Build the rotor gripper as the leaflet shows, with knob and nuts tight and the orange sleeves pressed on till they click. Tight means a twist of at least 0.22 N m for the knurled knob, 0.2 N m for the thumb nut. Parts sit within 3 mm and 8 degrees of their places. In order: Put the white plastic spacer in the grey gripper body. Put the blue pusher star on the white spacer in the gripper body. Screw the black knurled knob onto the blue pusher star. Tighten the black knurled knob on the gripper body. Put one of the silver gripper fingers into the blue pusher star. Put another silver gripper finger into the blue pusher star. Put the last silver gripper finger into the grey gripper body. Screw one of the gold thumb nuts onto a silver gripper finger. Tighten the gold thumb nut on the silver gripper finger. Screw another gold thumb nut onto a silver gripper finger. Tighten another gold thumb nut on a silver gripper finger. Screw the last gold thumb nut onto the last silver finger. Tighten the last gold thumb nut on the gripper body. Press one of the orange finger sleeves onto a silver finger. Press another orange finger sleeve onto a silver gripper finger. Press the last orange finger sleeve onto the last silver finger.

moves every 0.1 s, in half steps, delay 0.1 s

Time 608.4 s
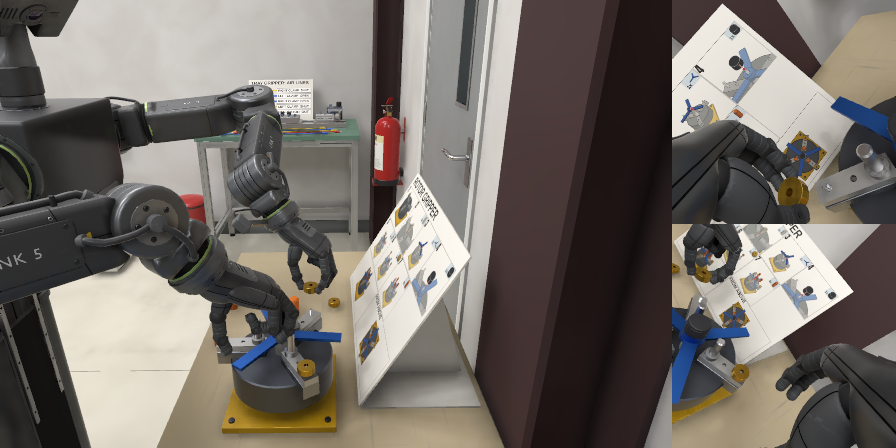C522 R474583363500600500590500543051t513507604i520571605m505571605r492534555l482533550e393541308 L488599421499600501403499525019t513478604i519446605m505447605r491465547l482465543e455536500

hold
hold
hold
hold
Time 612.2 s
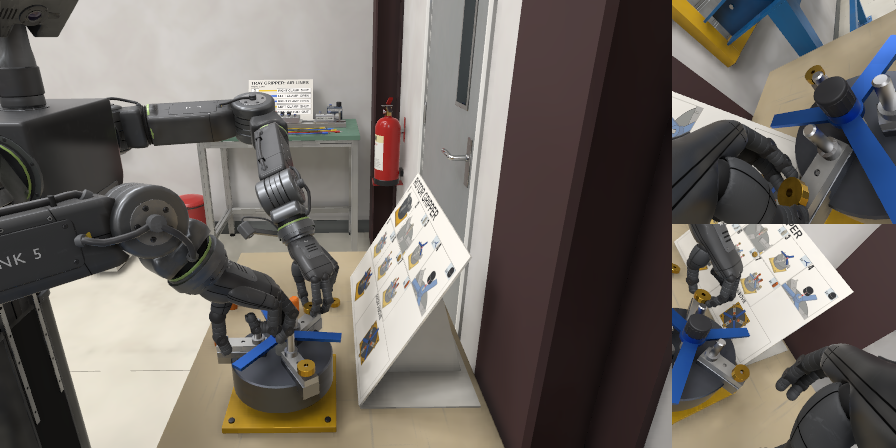C522 R474583363500600500590500543051t513507604i520571605m505571605r492534555l482533550e393541308 L488606417500600500437500577019t512478605i519446605m505447605r491464547l482465543e454540505

L516498479t500488497i499505499m500505498
L532498467497498500500t500497500i500501500m500501500
L538496505t500498500i500498501m500498501
L524500554t500492499i501495501m500495501e491498545
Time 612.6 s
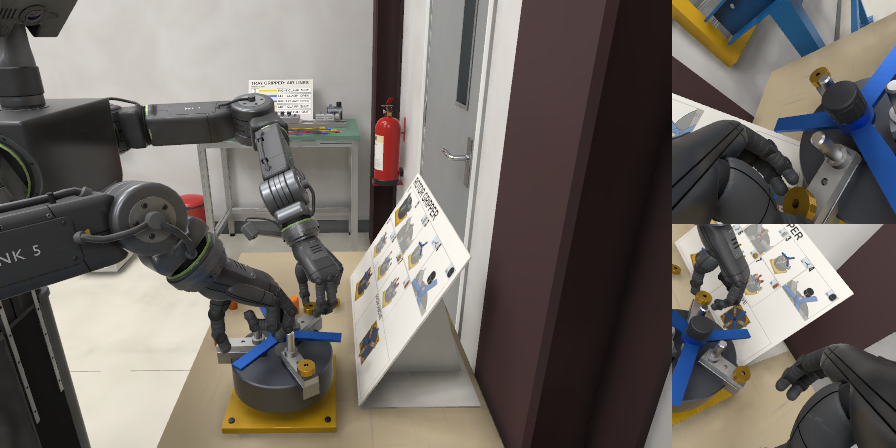C522 R473582364500600500590500544051t513507604i520571605m505571605r492534555l482533550e393541308 L491605415500600500436500577030t511491606i519449604m505450604r491464547l482465543e455541502

L475500566t501490499i500495500m500495500e485488568
L421498537t501499499i500495500m500493500r500500501l500500501
R493494504499500499500 L414496474i500496500r500501504l501503503
L442498422t500501500r500501503l500502504
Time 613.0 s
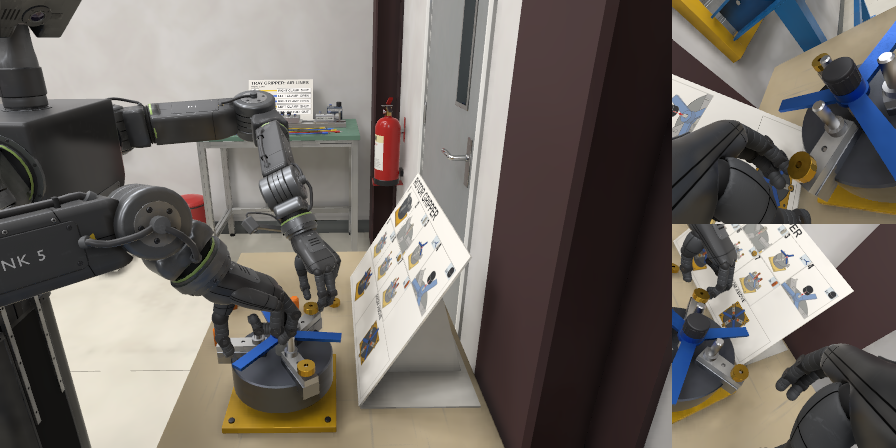C522 R475583363500600500590500544051t513507604i520571605m505571605r492534555l482533550e393541308 L488606423501600499435501576033t512482605i516431606m505442605r491464548l482465543e453540511

L502498418i502516499l500501503
R492498497 L555498453i501509499m503508499r500500502
L573498527500502500500i501501500m501502500l501500501e500500500
L548500582t500499500l501500501e489496555
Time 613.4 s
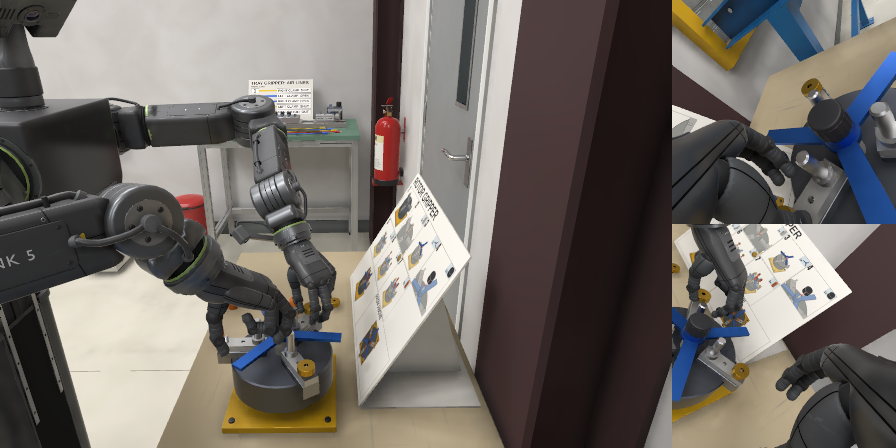C522 R473583362500600500590500543051t513507604i520571605m505571605r492534555l482533550e392541308 L487605412500600500436500577029t512482605i519442605m505440605r492465551l482467547e455541501

L487500587t492495499r500500502l500500501e483488575
L434500547t488491499i500499500l500500501
L418500473t497497499l500500501
L442498417t499500500l500500501
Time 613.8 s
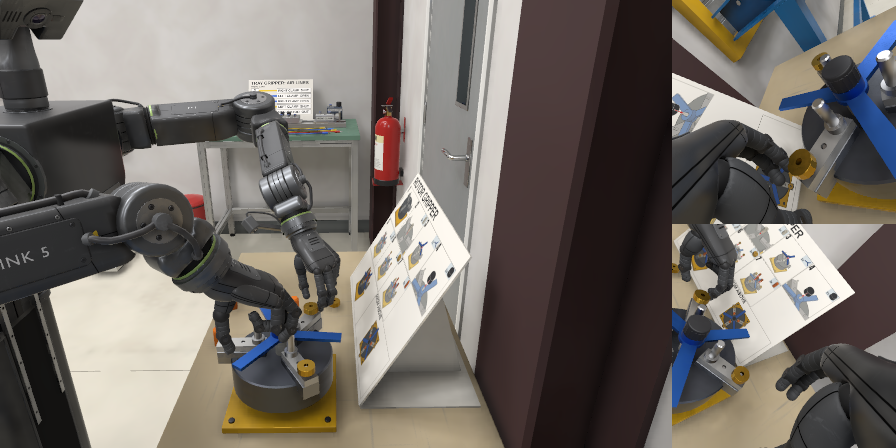C522 R475583364500600499590501544051t513507604i520571605m505571605r492534555l482533550e393542308 L488606424501600499435501576034t512481604i517430606m505440605r492465553l482467548e453540511

L502498415i503516499r500501501
L555498453i500509499e511506442
L572498528i500502500l501500501
L546502583i500499501r500500501
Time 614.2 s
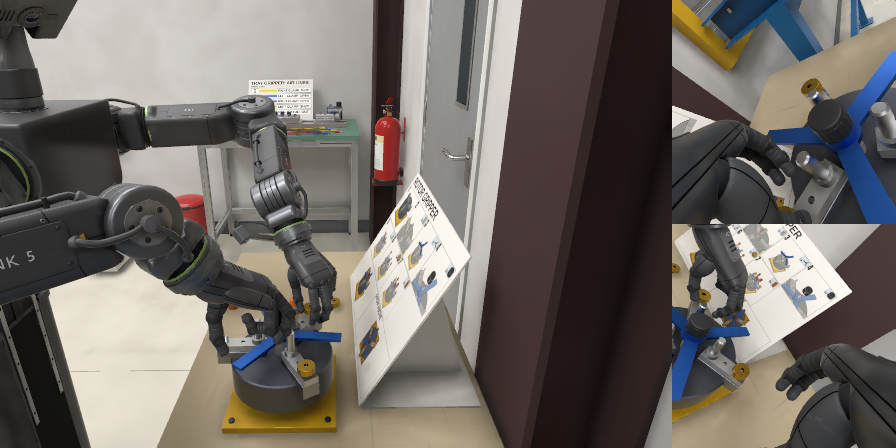C522 R473582362500600500590500543051t513507604i520571605m505571605r492534555l482533550e392542308 L489605412500600500436500577032t517485605i520442605m505440606r492466554l482467549e455541501

L487502587t492495500
L434500547t488491499i500499500e486490552
L420498472t497497500
L442498417i501505499
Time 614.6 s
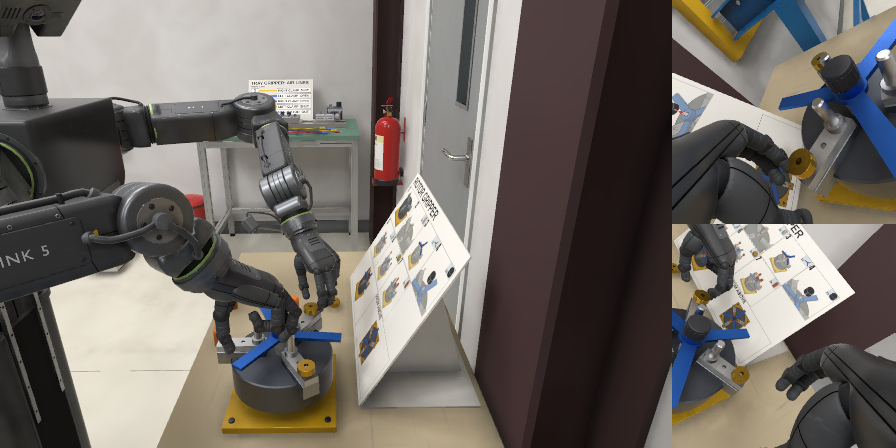C522 R475583364500600499590501544051t513507604i520571605m505571605r492534555l482533550e393541308 L488606424501600499435501576033t513481604i517431606m505440605r492466555l482467550e453541511

L500498414t500501500i504516499
L553498452i501510499
L573498527i500502500e500500500
L546500583i500499501
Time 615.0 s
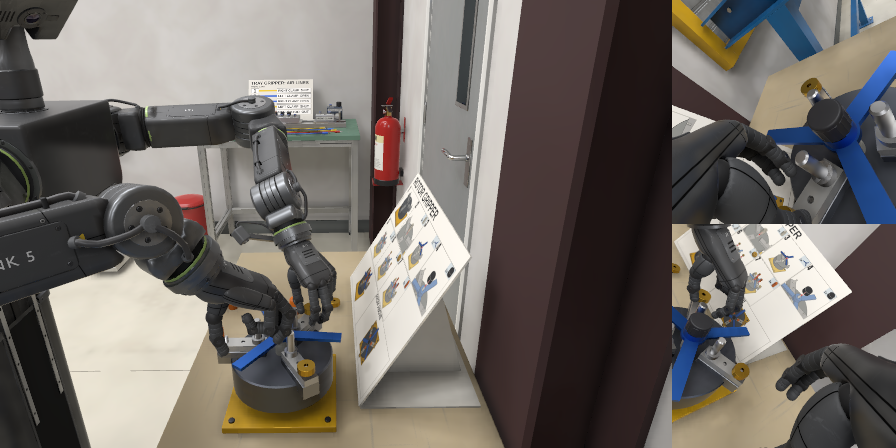C522 R473583362501600500590500543051t513507604i520571605m505571605r492534555l482533550e392542308 L489606412500600500436500577031t516485605i520442605m505440606r492466555l482467550e455542501

L487502587t492496500
L434502547t488491500i500499500
L420500472t497497500
L442498417
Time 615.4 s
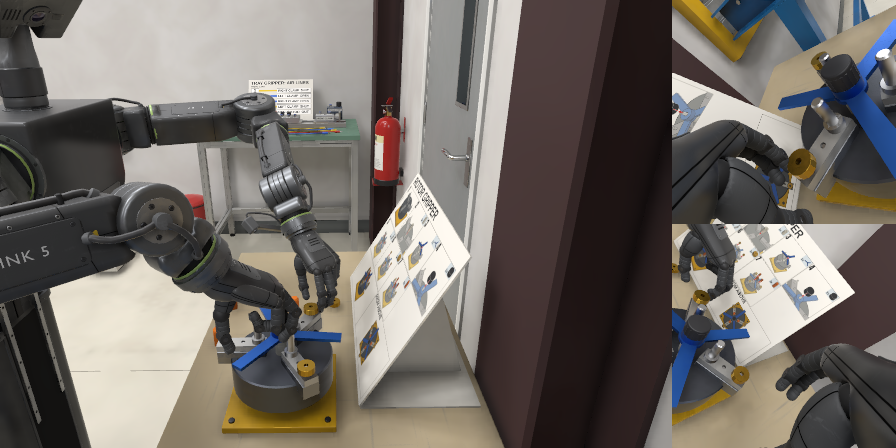C522 R475583364500600499590501544051t513507604i520571605m505571605r492534555l482533550e393541308 L488606424501600499435501576034t513481605i517431606m505440605r492466555l482467550e453541511

L500498414i504516499e517504420
L553496452i501509499
L573496527i500502500
L548500584i500499501
